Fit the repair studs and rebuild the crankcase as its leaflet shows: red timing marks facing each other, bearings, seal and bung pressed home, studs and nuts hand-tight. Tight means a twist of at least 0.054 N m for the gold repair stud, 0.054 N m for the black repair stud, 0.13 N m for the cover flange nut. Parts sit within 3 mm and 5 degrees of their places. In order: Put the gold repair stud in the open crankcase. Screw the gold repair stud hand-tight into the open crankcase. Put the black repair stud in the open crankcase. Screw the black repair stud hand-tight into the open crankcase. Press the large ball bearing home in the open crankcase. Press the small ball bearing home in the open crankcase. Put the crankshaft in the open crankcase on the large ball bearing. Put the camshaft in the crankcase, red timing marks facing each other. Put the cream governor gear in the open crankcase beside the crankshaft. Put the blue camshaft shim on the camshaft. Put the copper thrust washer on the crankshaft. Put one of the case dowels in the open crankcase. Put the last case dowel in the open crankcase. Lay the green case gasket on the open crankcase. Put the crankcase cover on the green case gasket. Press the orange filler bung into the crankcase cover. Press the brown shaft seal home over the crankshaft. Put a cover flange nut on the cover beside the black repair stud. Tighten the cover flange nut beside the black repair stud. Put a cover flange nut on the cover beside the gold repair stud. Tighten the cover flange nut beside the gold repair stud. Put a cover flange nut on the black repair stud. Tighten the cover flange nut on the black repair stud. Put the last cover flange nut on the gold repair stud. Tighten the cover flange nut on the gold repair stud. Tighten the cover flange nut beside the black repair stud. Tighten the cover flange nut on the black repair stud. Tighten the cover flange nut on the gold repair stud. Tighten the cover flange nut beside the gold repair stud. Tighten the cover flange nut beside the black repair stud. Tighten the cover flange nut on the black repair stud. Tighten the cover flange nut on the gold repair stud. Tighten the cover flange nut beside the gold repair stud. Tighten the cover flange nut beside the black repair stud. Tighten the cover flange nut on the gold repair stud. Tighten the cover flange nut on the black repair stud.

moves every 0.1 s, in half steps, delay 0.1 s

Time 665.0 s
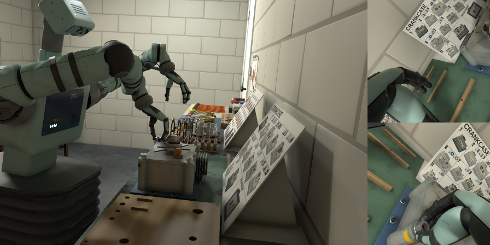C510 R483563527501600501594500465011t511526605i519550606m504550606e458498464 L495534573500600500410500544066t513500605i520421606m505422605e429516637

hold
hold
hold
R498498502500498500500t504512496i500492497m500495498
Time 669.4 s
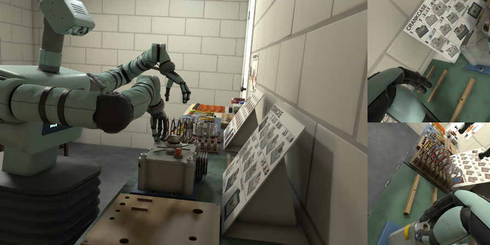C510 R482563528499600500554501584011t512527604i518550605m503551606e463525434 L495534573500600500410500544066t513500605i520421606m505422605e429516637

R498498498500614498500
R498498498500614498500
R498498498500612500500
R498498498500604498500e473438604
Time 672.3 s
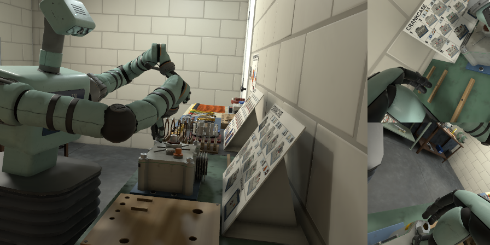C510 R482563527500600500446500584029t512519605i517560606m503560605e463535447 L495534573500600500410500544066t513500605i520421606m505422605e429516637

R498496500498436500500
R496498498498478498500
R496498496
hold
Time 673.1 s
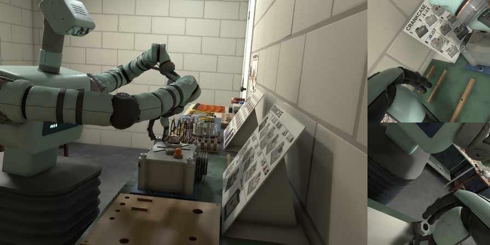C510 R483563527500600500412500548029t512519605i517560606m503560605e463530460 L495534573500600500410500544066t513500605i520421606m505422605e429516637

Rt500505500i500493500m500495500
Rt500505500i500493500m500495500
Rt500504500i500493500m500495500
Rt500504500i500498499m500495500
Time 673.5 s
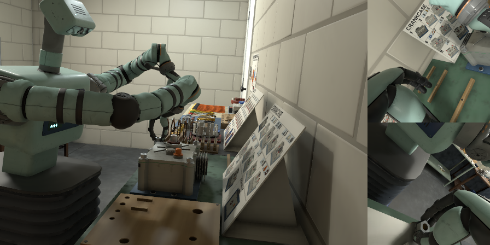C510 R483563527501600500412501548017t513524605i517553606m503554605e463530460 L495534573500600500410500544066t513500605i520421606m505422605e429516637

Rt500499500m500495500
Rt500503499i500494498m500499499
Rt501508498i500491498m500499499
Rt501510497i500489498m500498498
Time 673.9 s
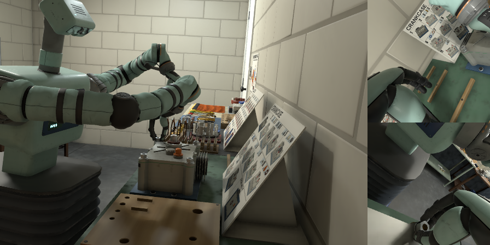C510 R482563527500600500412501548014t513525605i518552606m503551606e463530460 L495534573500600500410500544066t513500605i520421606m505422605e429516637

R498498498500526500500t501511497
R496498498500572500500i499490497m500497499
R496498496500602500500t501511497
R498498496502610500500t503512496i499490496e498524414
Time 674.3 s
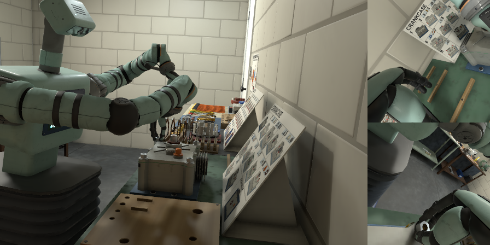C510 R482563527500600499435501576012t511526604i518550606m503550605e463533453 L495534573500600500410500544066t513500605i520421606m505422605e429516637

R498498498502612500500t504513496i499490496m501497498
R498498498502612500500t505512496m501496498e496488438
R496498498502610500500
R496498500502610500500
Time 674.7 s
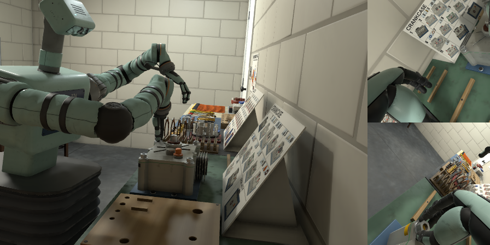C510 R482563527500600499514501599011t511527604i519550606m504551605e463534436 L495534573500600500410500544066t513500605i520421606m505422605e429516637

R496498500502612500500e503440512
R496498500502612500500
R496498500502612500500
R496498500500612500500t506512497
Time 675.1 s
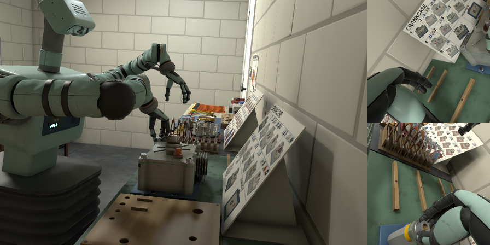C510 R483563528499600501584500555011t511527604i519550606m504551605e463520438 L495534573500600500410500544066t513500605i520421606m505422605e429516637

R498498500500612500500
R498496500498612498500
R496496500498588498500e474448590
R496496500500542498500
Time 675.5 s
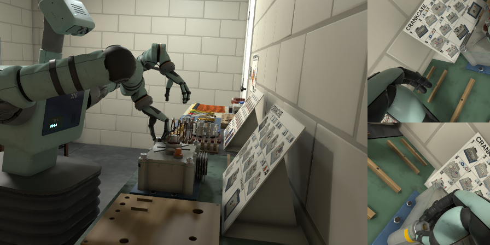C510 R483563527500600501597500475012t512526604i519550606m504551605e460501458 L495534573500600500410500544066t513500605i520421606m505422605e429516637

hold
hold
Rt506513496i498489496
Rt503506498i499494498m500498499
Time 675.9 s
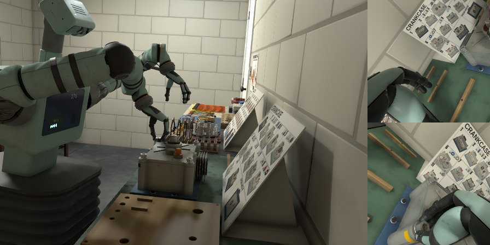C510 R483563527500600502594500465012t512526604i519550606m504551605e458498463 L495534573500600500410500544066t513500605i520421606m505422605e429516637

Rt499500500i501500500m499500500
R496496500500496500500t500499500i501501500m500501500
R496496500500494500500t500498500i500501500m500502500
R498498500500472500500t501498500i500502500m501503500
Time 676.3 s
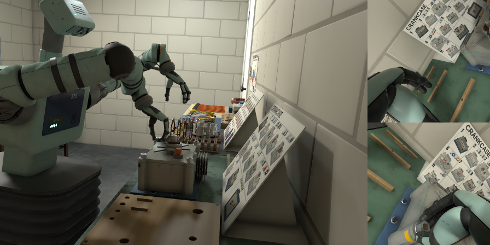C510 R483563528500600501594500467014t511525604i519552606m503552605e458499463 L495534573500600500410500544066t513500605i520421606m505422605e429516637

R496498498500434500500t500497500i500502500m500503500
R496498496500404500500t501494500i500509499m500508500
R496498496500392500500t501495500i499507499m500508500
R496498496500390500500m500504500e510604413
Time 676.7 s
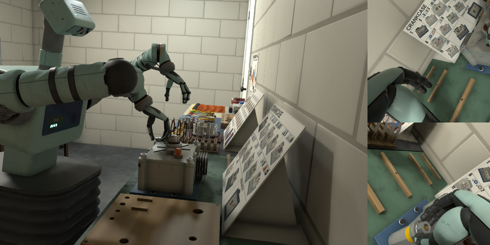C510 R482563528499600501598501522024t512521604i519557606m504558605e462508450 L495534573500600500410500544066t513500605i520421606m505422605e429516637

R498498496500390500500i499501500
R500498498502388500500
R500498498502388500500
R498498496502390500500e494556504
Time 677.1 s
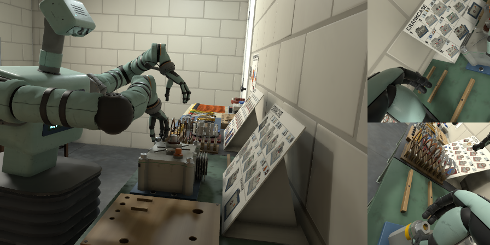C510 R482563527500600499548501588029t513519604i518560605m504560605e463528435 L495534573500600500410501544066t513500605i520421606m505422605e429516637

R498498498500388500500
R498498498500388500500
R498498498500388502500
R498496498500388502500
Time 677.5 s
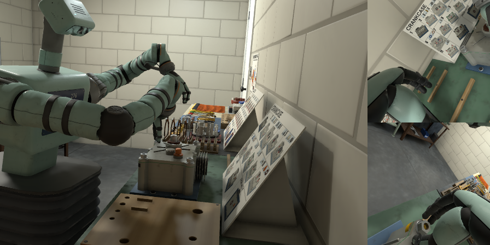C510 R482563527500600499465501594028t513519604i518560606m504560605e463536440 L495534573500600500410500544066t513500605i520421606m505422605e429516637

R496496498500388500500
R496496500500414498500
R498496500498460498500
hold
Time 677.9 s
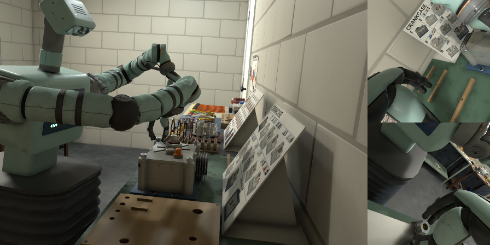C510 R483563527500600501413500549028t513519604i518560606m504560605e463531459 L495534573500600500410500544066t513500605i520421606m505422605e429516637

hold
hold
R496498498500500500500
Rt500503500i500496500m500497500
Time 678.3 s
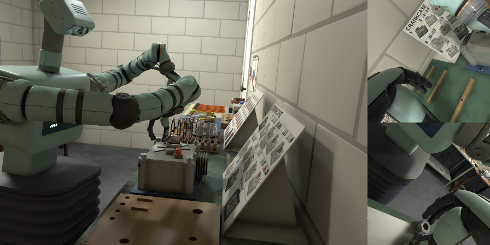C510 R483563527500600500412500548028t513519604i518560606m504560605e463530460 L495534573500600500410500544066t513500605i520421606m505422605e429516637

Rt500505500i500494500m500495500
Ri500494500m500495500
Rt500504500i500494500m500495500
Rt500504500i500494500m500495500
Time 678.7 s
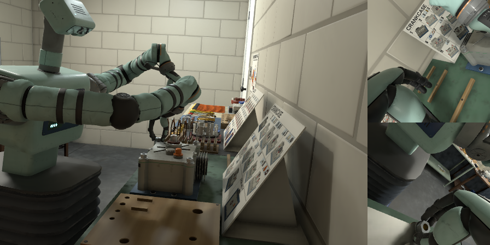C510 R483563527500600500412500548019t513523604i517554606m504555605e463530460 L495534573500600500410500544066t513500605i520421606m505422605e429516637

Ri500494500m500495500
Rt500499500i500499500m500495500
Rt500502500i500496499m500499500
Rt501507498i500494498m500499499
Rt501513496i500491497m500498498
R498498498500508500500t501510498i500493498m500498499
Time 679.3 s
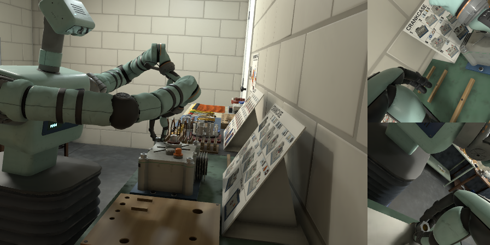C510 R482563527500600500412500548014t513524605i518550606m504551606e463530460 L495534573500600500410500544066t513500605i520421606m505422605e429516637

R498498498500548500500i499492498m500497499
R496498498500590500500t500509498
R496498498500608500500t501510497i499492497e500534410
R498498500502612500500t501511496m500495498
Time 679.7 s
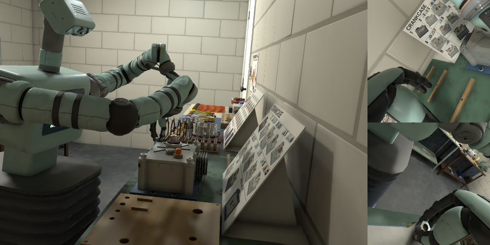C510 R482563527500600499434501576012t513525605i518549606m503552605e463534450 L495534573500600500410500544066t513500605i520421606m505422605e429516637

R500498500502612500500t501511497i499493497
R500498500502612500500e496476446
R500498500502612500500t501511497
R500498498502612500500
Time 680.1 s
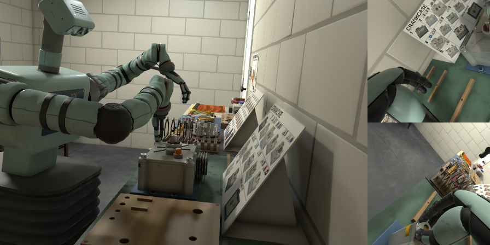C510 R482563527500600499514501599010t513527604i518548605m503552605e462533435 L495534573500600500410501544066t513500605i520421606m505422605e429516637

R500498498500612500500e506436526
R500500498500612500500
R500498498500612500500
R498498496500612500500
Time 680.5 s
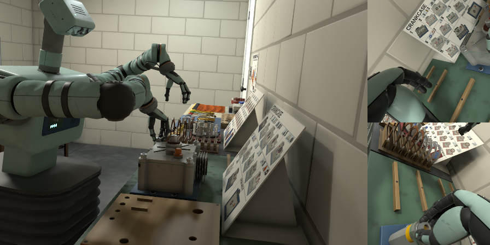C510 R482563528499600501584500554010t513527604i518548605m503552605e463519440 L495534573500600500410500544066t513500605i520421606m505422605e429516637

R498498496498612498500
R498498496498604498500
R496498496500564498500
hold
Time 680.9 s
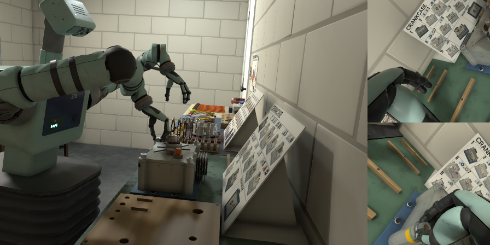C510 R483563528500600501597500474010t513527604i518549605m503552605e459499461 L495534573500600500410500544066t513500605i520421606m505422605e430516637

R496498494t501510497m501493497
hold
R496496498500500500500
hold
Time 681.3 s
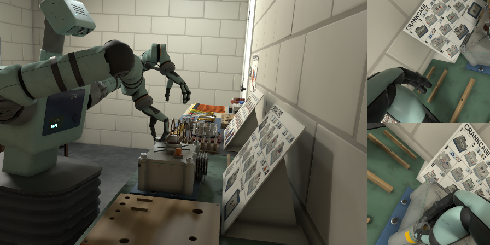C510 R483563528501600502594499465010t514527604i518549605m503552605e458497464 L495534573500600500410500544066t513500605i520421606m505422605e430516637

hold
hold
R498496498500500500500t499510496
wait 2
R496496498
Rt499510497
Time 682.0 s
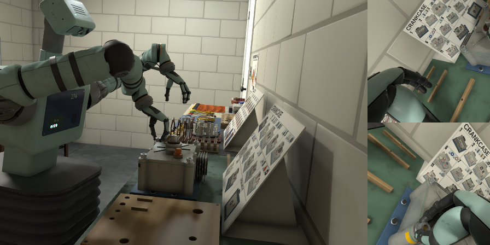C510 R483563528501600502593499465011t513527604i518548605m503552605e458497464 L495534573500600500410500544066t513500605i520421606m505422605e429516637

Rt500505499i500497499m500497499
R496498496498498502500t500499500i500501500m500501500
R496498496498494502500
R496498496500494500500t500498500i500502500m500502500
R496498496500472500500t500498500i500502500m500503500
